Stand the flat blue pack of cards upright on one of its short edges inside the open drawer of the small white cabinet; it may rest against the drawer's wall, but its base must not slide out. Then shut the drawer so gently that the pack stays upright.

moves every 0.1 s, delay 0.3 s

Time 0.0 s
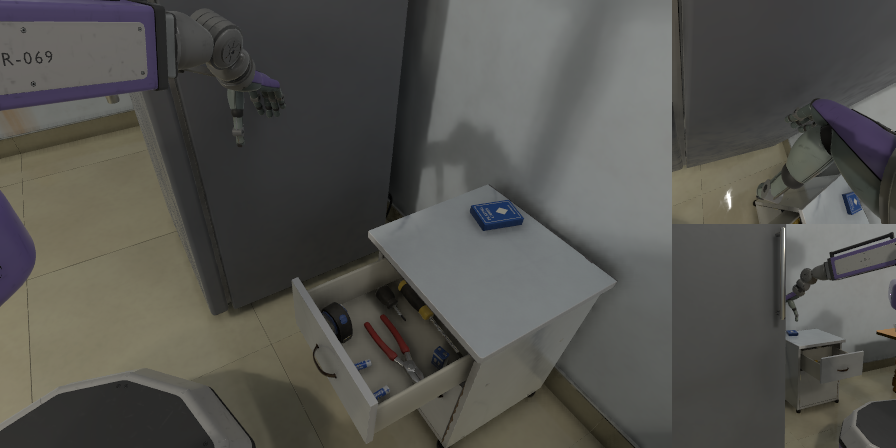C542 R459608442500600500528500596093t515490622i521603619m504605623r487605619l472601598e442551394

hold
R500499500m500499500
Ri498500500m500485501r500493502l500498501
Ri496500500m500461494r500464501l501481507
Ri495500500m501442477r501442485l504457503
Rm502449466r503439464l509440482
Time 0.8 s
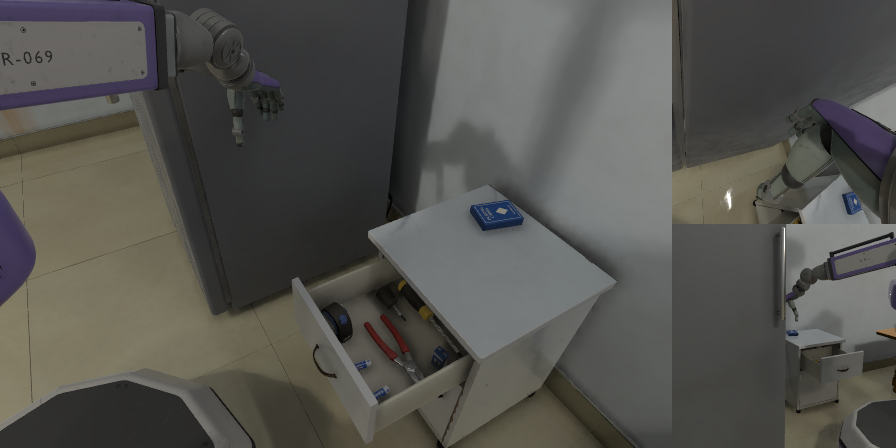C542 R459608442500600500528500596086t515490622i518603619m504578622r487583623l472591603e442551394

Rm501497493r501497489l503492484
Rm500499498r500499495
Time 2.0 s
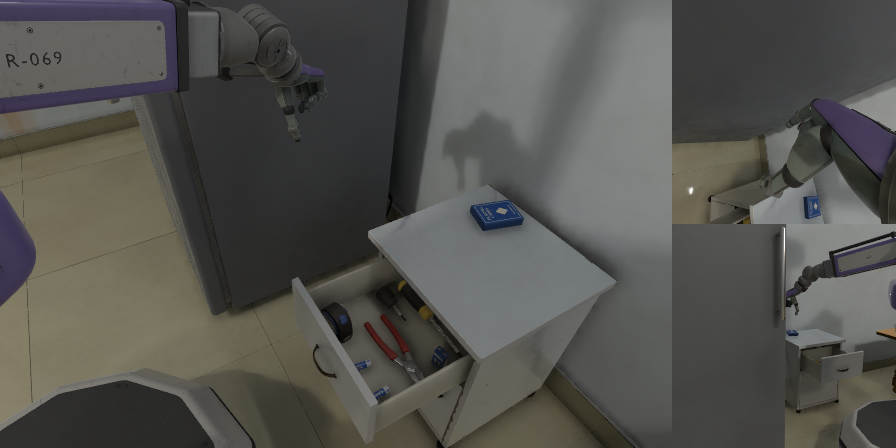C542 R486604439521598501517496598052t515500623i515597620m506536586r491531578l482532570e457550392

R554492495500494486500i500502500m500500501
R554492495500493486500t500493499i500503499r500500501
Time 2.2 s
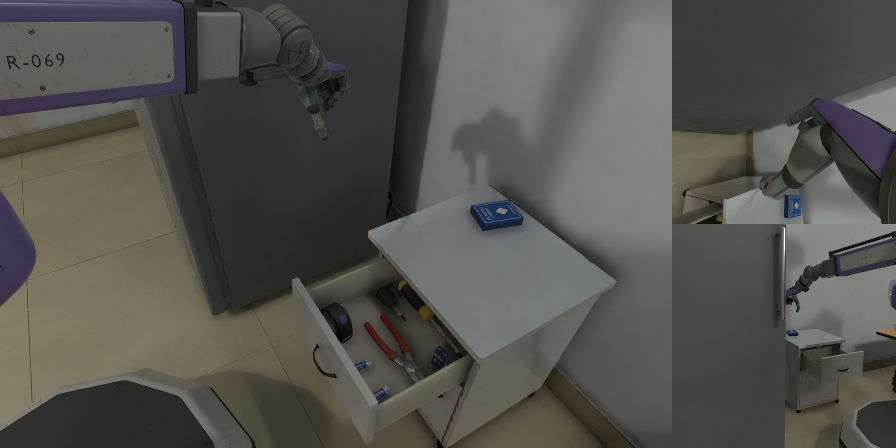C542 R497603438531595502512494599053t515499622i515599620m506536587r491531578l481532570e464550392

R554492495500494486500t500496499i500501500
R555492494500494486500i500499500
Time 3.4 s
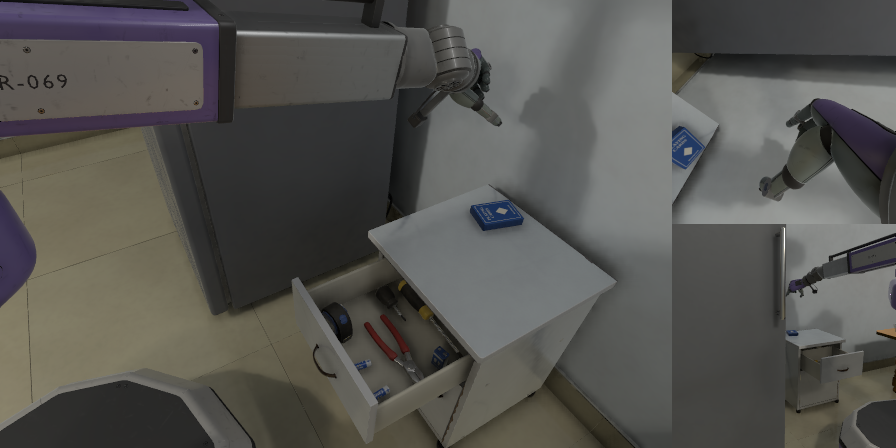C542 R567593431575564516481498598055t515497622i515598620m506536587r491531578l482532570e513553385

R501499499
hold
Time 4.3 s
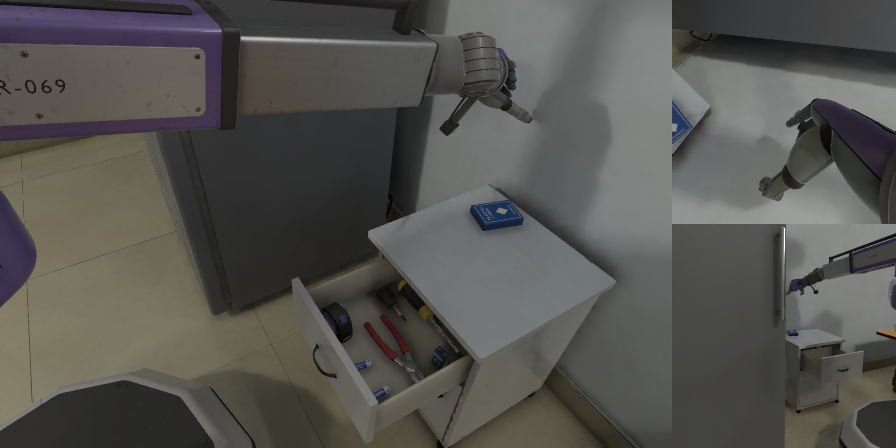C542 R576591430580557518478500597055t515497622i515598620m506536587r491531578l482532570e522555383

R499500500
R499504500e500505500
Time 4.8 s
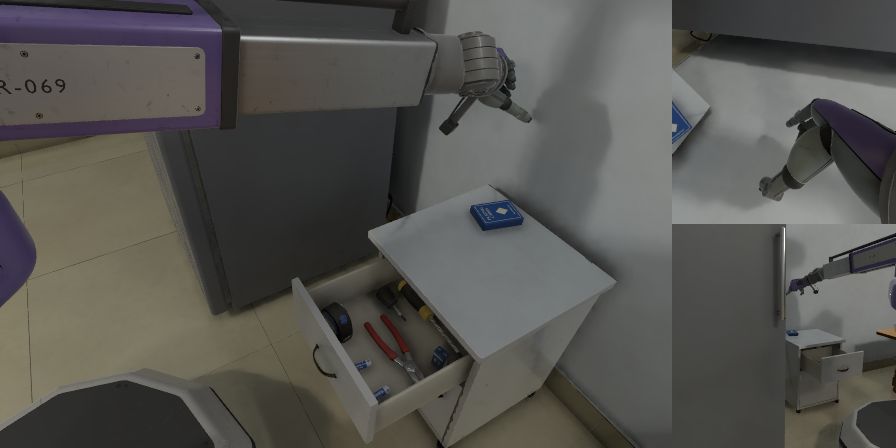C542 R575592431580557518478500597055t515497622i515598620m506536587r491531578l482532570e522555383

R500523499e500524500
R499526500e500526500
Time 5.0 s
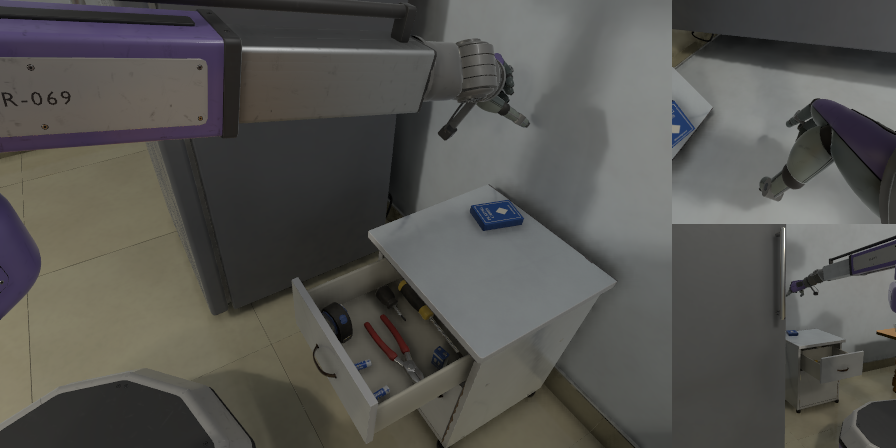C542 R575594431580557518478500597055t515497622i515598620m506536587r491531578l482532570e522557383

R499522500e500523500
R499521500e500522500
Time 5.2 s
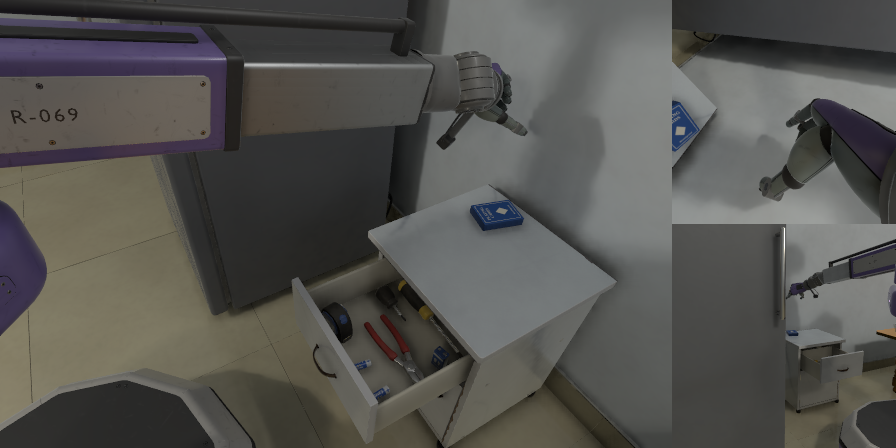C542 R575599431580558518478500597055t515497622i515598620m506536587r491531578l482532570e522561383

R500522500e501523500
R500522500e501523500
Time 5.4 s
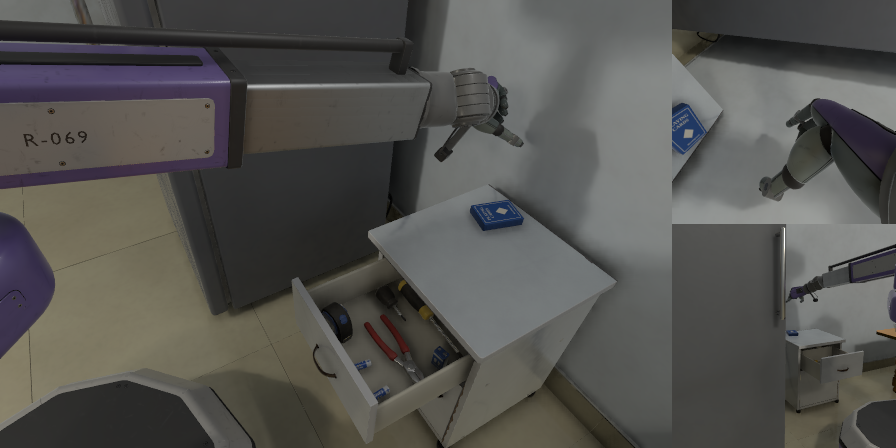C542 R575605431580557518478500597055t515497622i515598620m506536587r491531578l482532570e522566383

R500521499e500522500
R499520499e500521500
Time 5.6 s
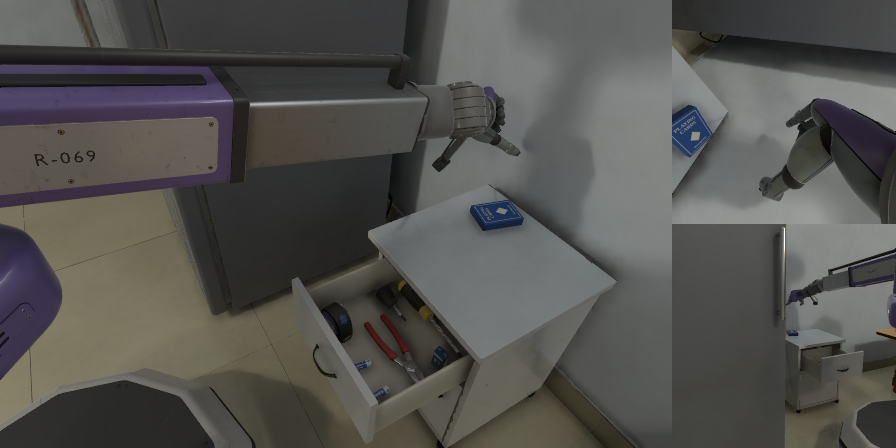C542 R575609431580557518478500597055t515497622i515598620m506536587r491531578l482532570e522571383

R499522500e500523500
R500523500e501523501
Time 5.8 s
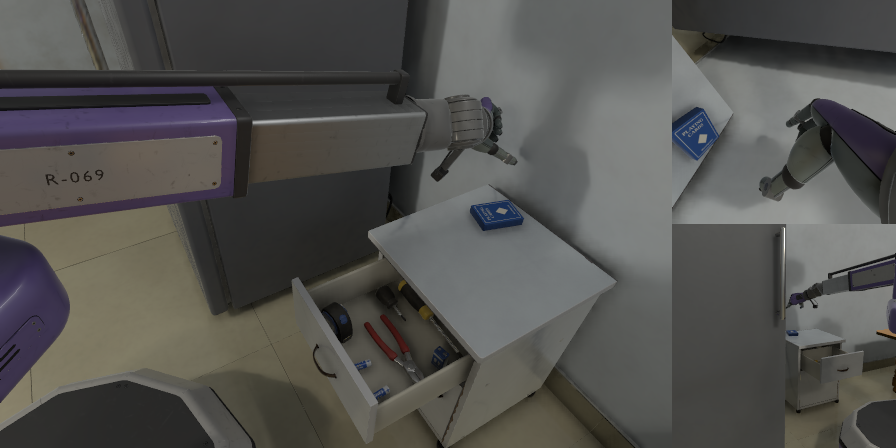C542 R575613431580557518478500597055t515497622i515598620m506536587r491531578l482532570e522576383

R500521500e501522500
R500521500e501522500
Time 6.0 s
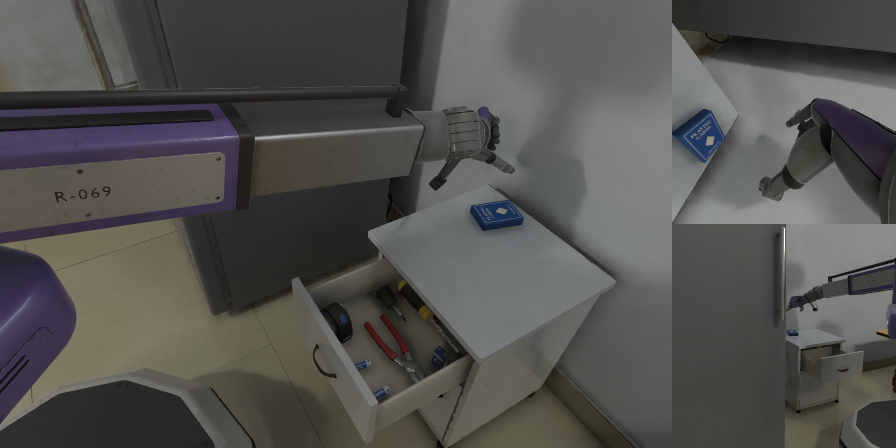C542 R575619431580557518478500597055t515497622i515598620m506536587r491531578l482532570e522581383

R499522500e500523500
R499522500e500523500
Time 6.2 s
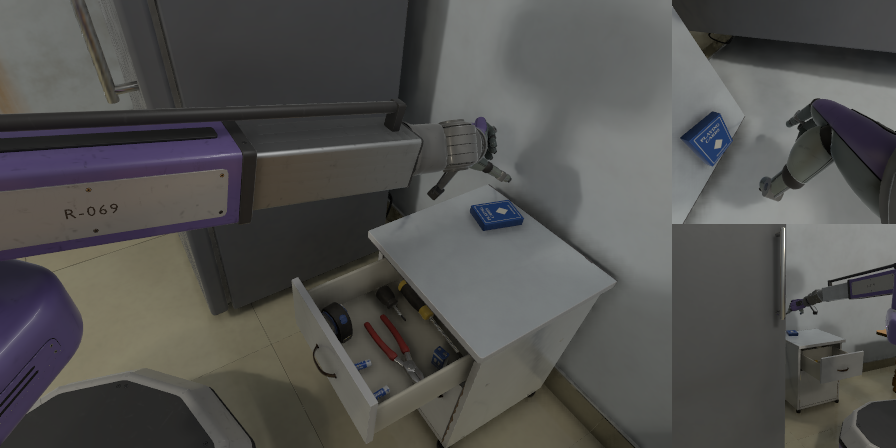C542 R575624431580557518478500597055t515497622i515598620m506536587r491531578l482532570e522586383

R499523499e500523500
R500522499e501522500
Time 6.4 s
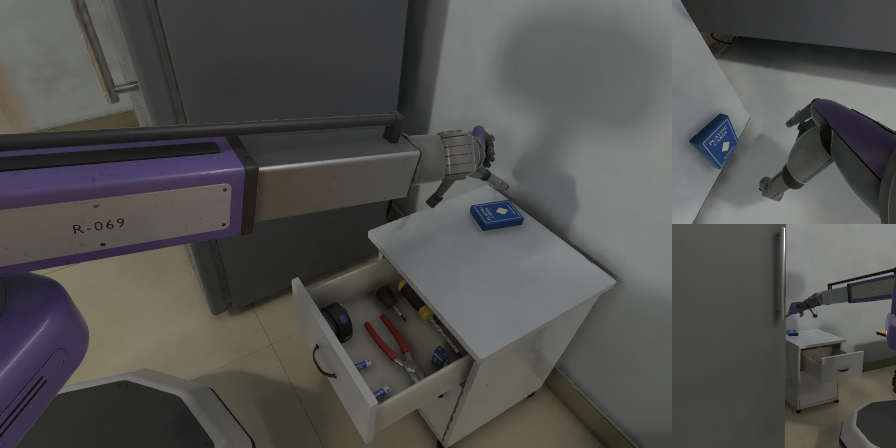C542 R575629431580557518478500597055t515497622i515598620m506536587r491531578l482532570e522590383

R500522500e501523500
R500521500e500522501
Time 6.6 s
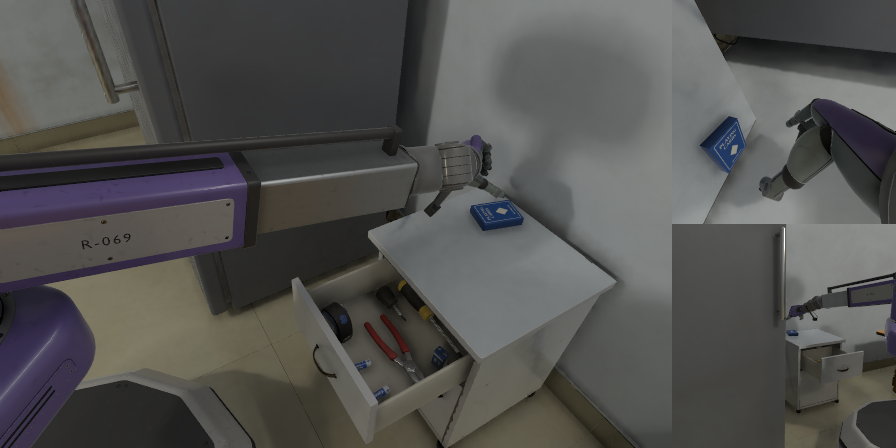C542 R575633431580557518478500597055t515497622i515598620m506536587r491531578l482532570e522595383

R500519500e500520501
R500515499e500517499
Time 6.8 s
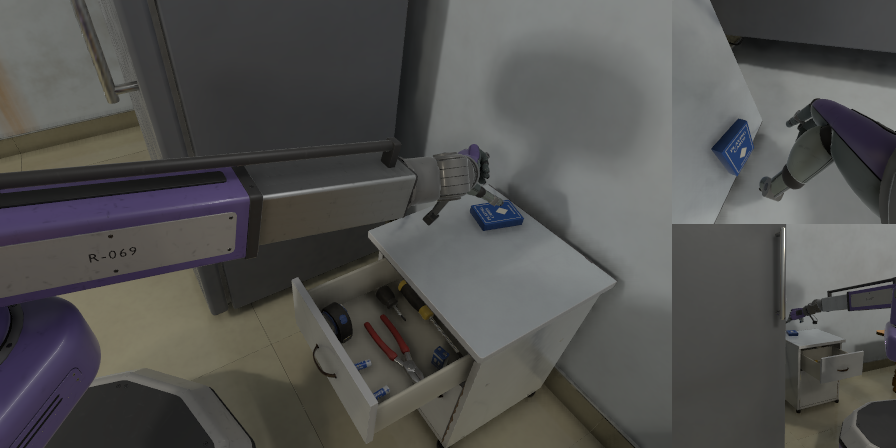C542 R575638431580557518478500597055t515497622i515598620m506536587r491531578l482532570e522600383

R499510500e500511500
R499504500e499506500
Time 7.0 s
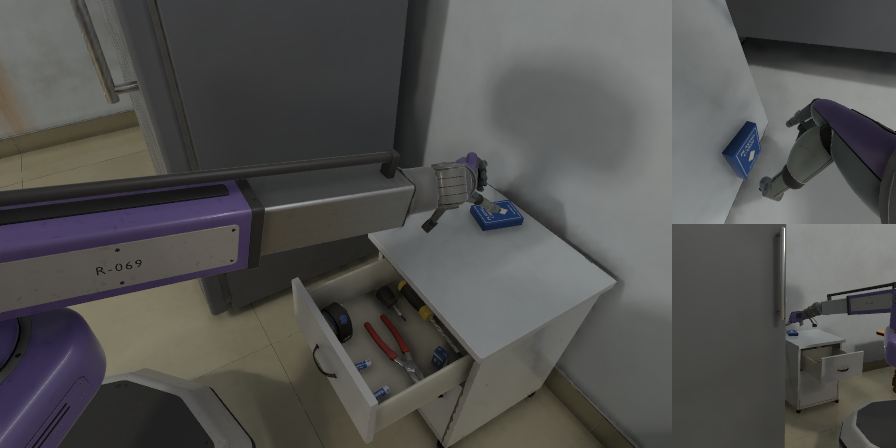C542 R575642431580557518478500597055t515497622i515598620m506536587r491531578l482532570e522605383

hold
hold
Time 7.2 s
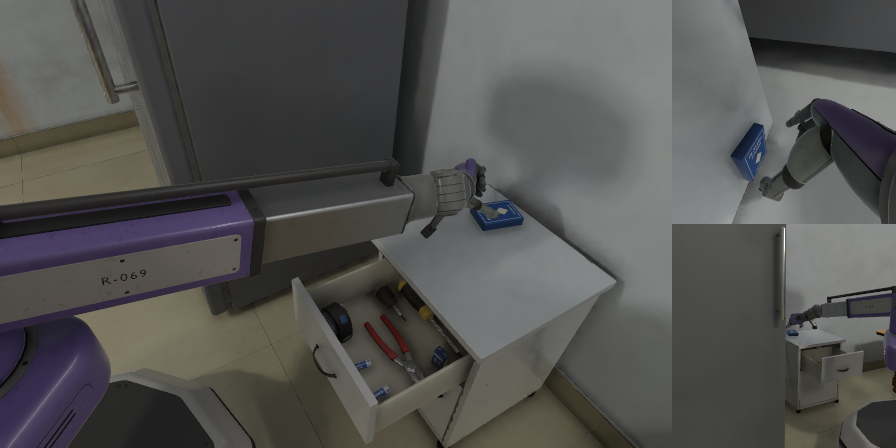C542 R575645431580557518478500597055t515497622i515598620m506536587r491531578l482532570e522608383

hold
hold
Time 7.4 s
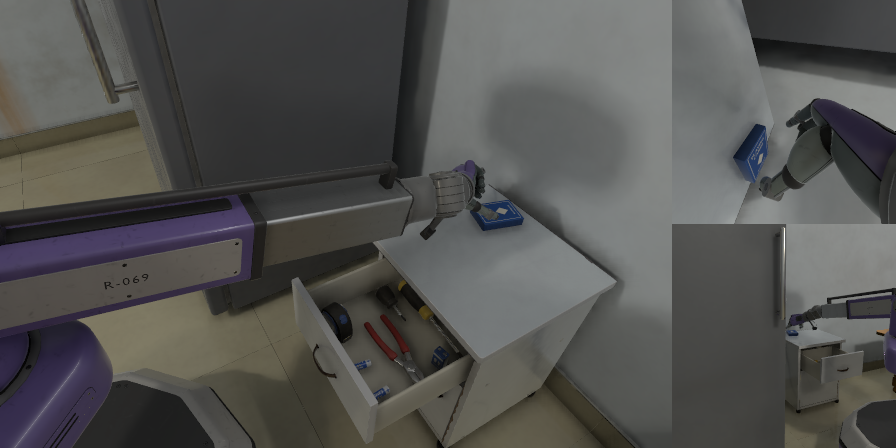C542 R575646431580557518478500597055t515497622i515598620m506536587r491531578l482532570e522610383

R503509500t500501500i500499500
R506518501t500503501i500497501m500500499
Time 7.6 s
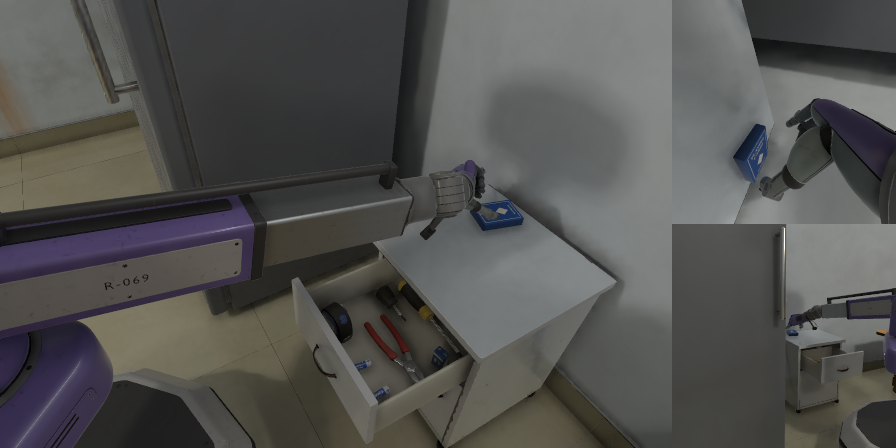C542 R575646431580557518478500597055t515497622i515598620m506536587r491531578l482532570e522610383

R508522501t500512501i500489502m500499497r500499497l501500499
R506521501t500503500i500500501m500501500r500500499l500500501
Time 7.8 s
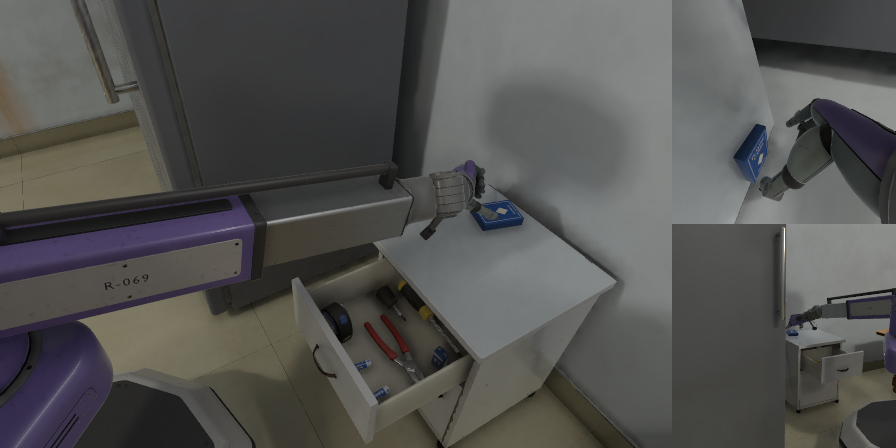C542 R575647431580557518478500597055t515497622i515598620m506536587r491531578l482532570e522610383

R504518501499500500500t500499500i500501500m500500501
R503512501t500496499i500503499r500500501
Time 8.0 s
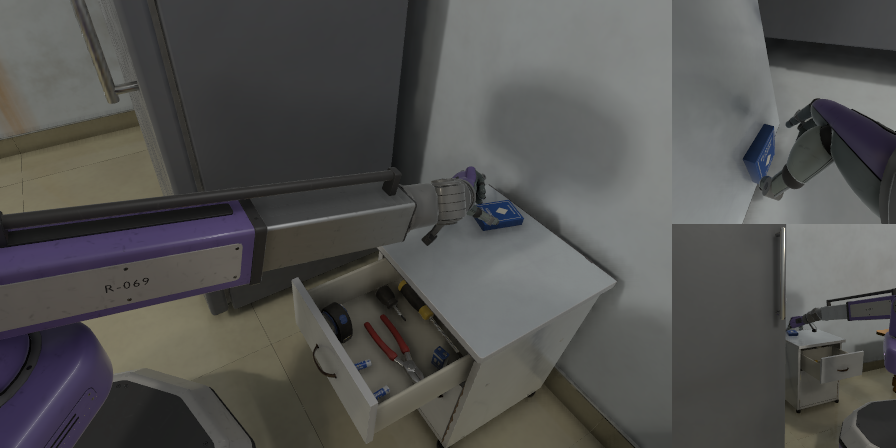C542 R577651431580557518478500597052t515499622i515596621m506536587r491531578l482532570e523613384

hold
hold
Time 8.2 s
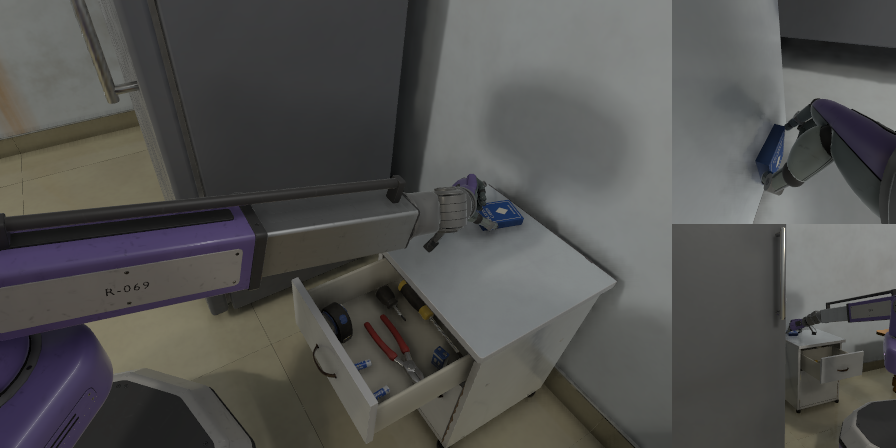C542 R578656431580558518478500597046t515504623i515592622m506536586r491531578l482532570e525617384

Rt501501500i500503499
Rt501505500i500500501
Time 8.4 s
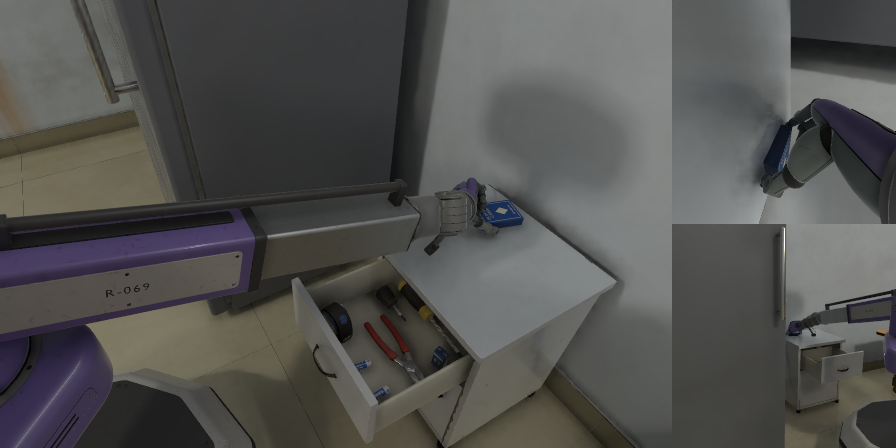C542 R579658431580558518478501597049t514501622i515594621m506536587r491531578l481532571e526620384

R500500500t501508500i500497501r500500499
Rt501510500
Rt501510500i500494501
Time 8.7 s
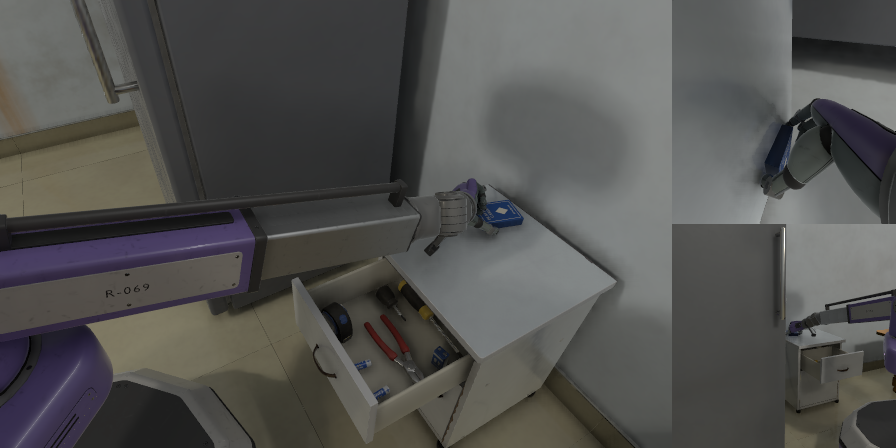C542 R579658431580558518478501597049t514501622i515594621m506536587r491531579l481532571e526620384

Rt501509500i500492501
Rt501500500i500499500m500500499
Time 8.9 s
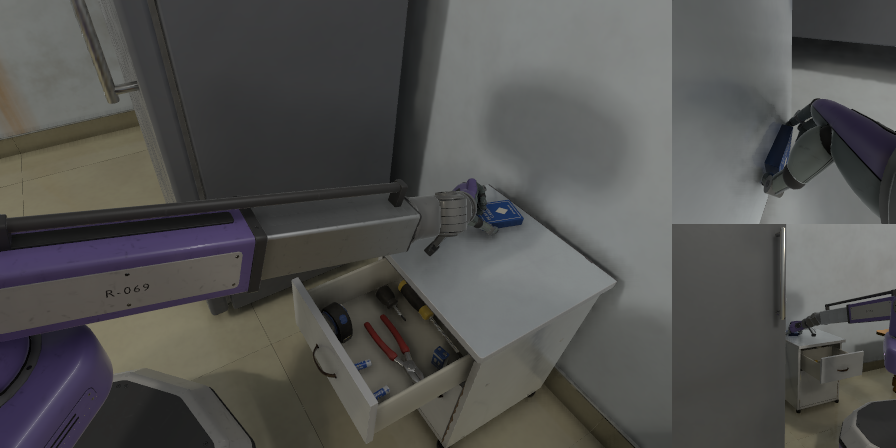C542 R579658431580558518478501597047t515503622i515595621m506536587r491531579l481532571e526620385

Rt502511500i500489502m500499497r500499497l501500497
Rt503522498i501479501m500498496r500499496l502499496
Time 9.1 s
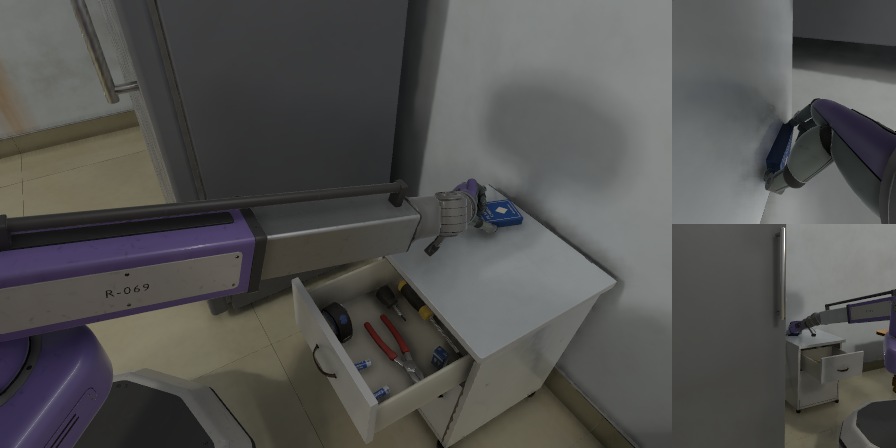C542 R579658431580558518478501597041t514508622i515592622m506536587r491531578l481532571e526620385

Rt503526496i501476500m500498496r500499496
R500499499t504530494i502474499m500498496r500499496l502500496
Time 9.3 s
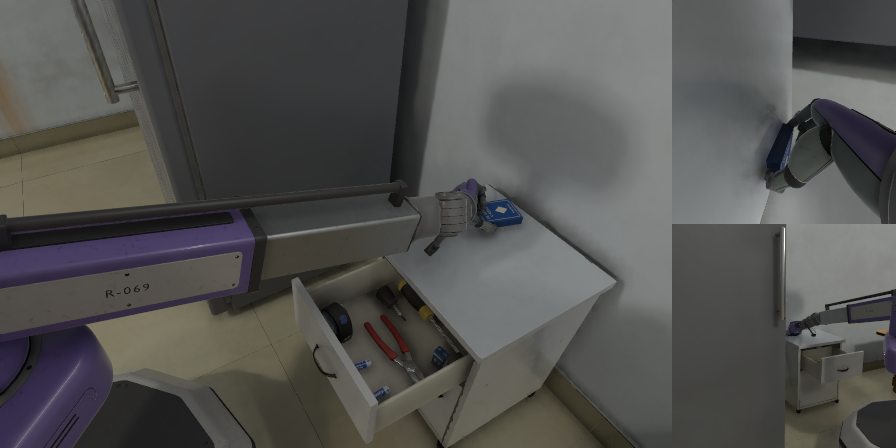C542 R579658431580558518478501597039t514509622i515590622m506536587r491531578l481532571e526620385

R499496499t504533493i502474499m501498496r500499496l502500496
R499491500i502475499m501499496r500499496
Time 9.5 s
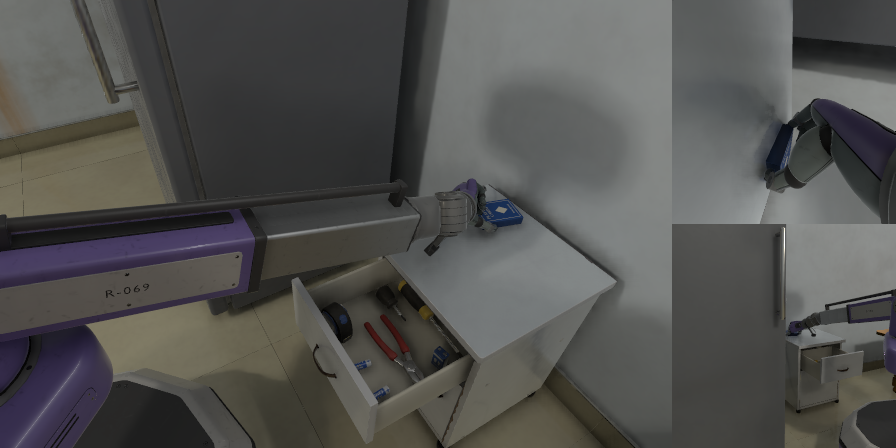C542 R579658431580558518478501597038t513509622i515588622m506535585r491531576l482532568e526620385

R499483500t503532493m500499496r500499496l501499496
R498476499m500499496r500499496l500499496
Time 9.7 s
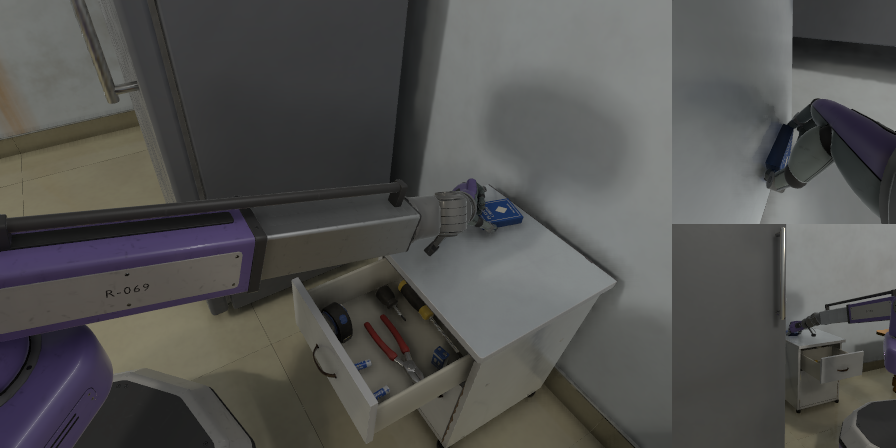C542 R579658431580558518478501597035t513509622i515585623m506534582r492530575l483531566e526620385

R498474499m500499496r500499496
R497477499i501476499m500499496r500499496l500500498
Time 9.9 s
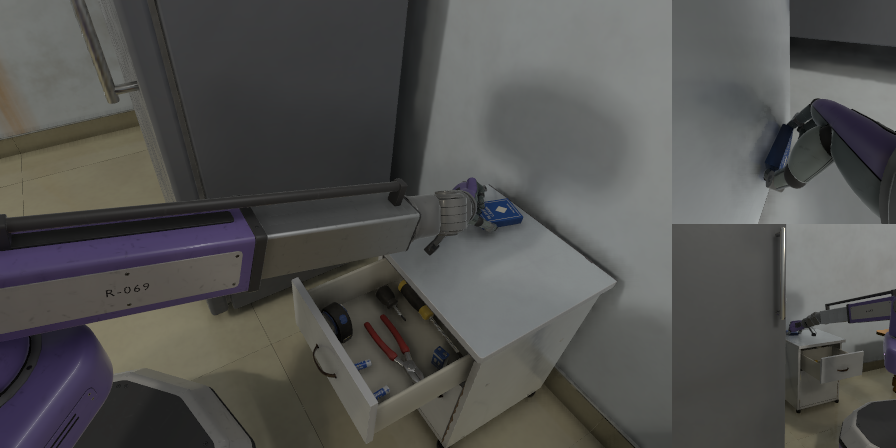C542 R579658431580558518478501597035t514509623i516585623m507533580r492530573l484531564e525619384

R498485500m500500496r500499496l500501498
hold
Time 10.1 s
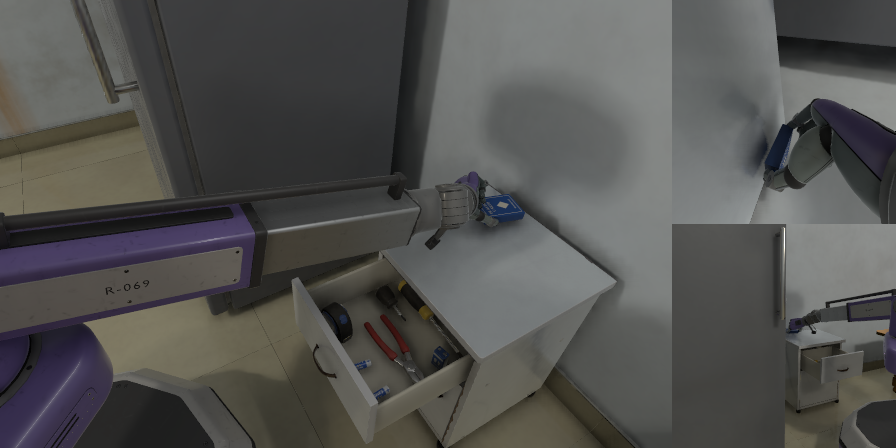C542 R579654431580558518478501597035t514508623i516585623m507532578r492529571l484531561e525615384

hold
Rm500501498r500501498
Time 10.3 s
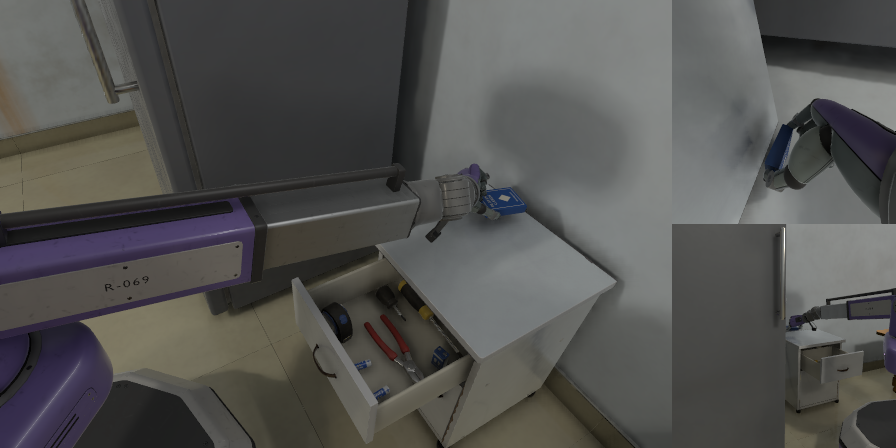C542 R578648431580558518478501597035t514508623i516585623m507532575r492528568l483530559e525611384

R499498498501501500500
R494495492501502504500
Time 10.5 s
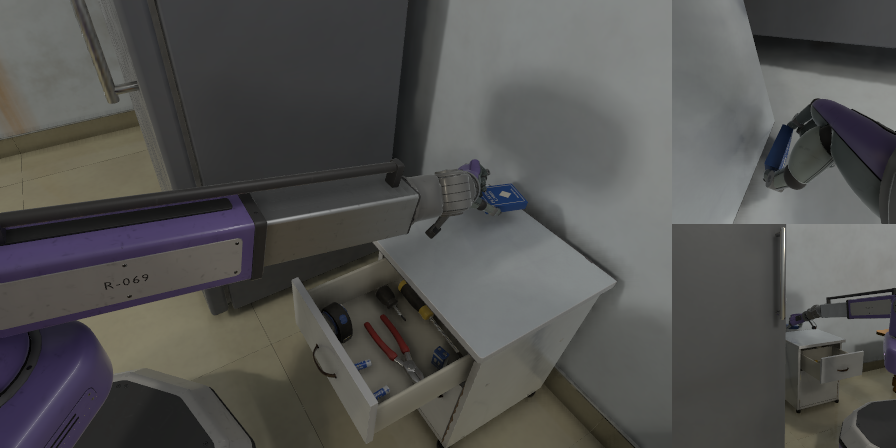C542 R578646431580558518478501597035t514508623i515585623m507532573r492528566l483531558e524609384

R488491484501504509500m500500499r500501498l501500500
R482488476502505513500
